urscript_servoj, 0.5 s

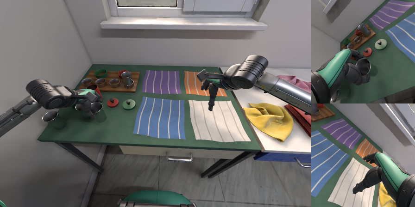R joints 57 60 -54 123 -136 79 -125, 495 -199 943, 0 0 -100, 100 0 0, 96, tips 15 -12 123, 21 106 124, 4 106 125, -13 107 122, -28 104 102. L joints 7 62 -9 129 40 -73 40, 447 279 899, 1 0 -100, -100 0 -1, 51, tips 15 -14 124, 24 -80 125, 6 -79 125, -10 -42 57, -22 -42 51. Torso joints 259. Base. Camera 130 3 1310, 66 3 -75, 4 -100 0
servoj([0.9873, 1.0505, -0.9339, 2.1395, -2.3661, 1.3724, -2.1818]) # right
rq_move(0) # right
set_thumb([0.015, -0.012, 0.123]) # right
set_index([0.021, 0.106, 0.124]) # right
set_middle([0.004, 0.106, 0.125]) # right
set_ring([-0.013, 0.107, 0.122]) # right
set_little([-0.028, 0.104, 0.102]) # right
servoj([0.1285, 1.0858, -0.1538, 2.2585, 0.6997, -1.2693, 0.6970]) # left
rq_move(121) # left
set_thumb([0.015, -0.014, 0.124]) # left
set_index([0.024, -0.080, 0.125]) # left
set_middle([0.006, -0.079, 0.125]) # left
set_ring([-0.010, -0.042, 0.057]) # left
set_little([-0.022, -0.042, 0.051]) # left
set_torso([0.259])
set_base([0.000, 0.000, 0.0000])

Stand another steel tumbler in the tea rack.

servoj([0.1765, 1.0938, -0.1421, 2.2690, 0.7460, -1.3168, 0.6911]) # left
rq_move(160) # left
set_thumb([0.015, -0.029, 0.122]) # left
set_index([0.023, -0.071, 0.125]) # left
set_middle([0.006, -0.072, 0.123]) # left
set_ring([-0.010, -0.042, 0.056]) # left
set_little([-0.021, -0.041, 0.052]) # left
set_base([0.000, 0.000, 0.0001])
